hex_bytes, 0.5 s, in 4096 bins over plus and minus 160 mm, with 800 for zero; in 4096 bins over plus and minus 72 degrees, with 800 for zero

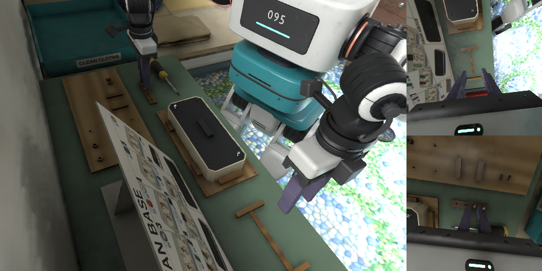R -144 554 726, 0 100 0, -47 0 88, 16. L 212 429 243, 0 100 0, 88 0 47, 45. Base. Camera 583, 7 74 67, 100 -9 0

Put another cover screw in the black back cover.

8057FD84F800800800DFC800800800800800800A54800800800
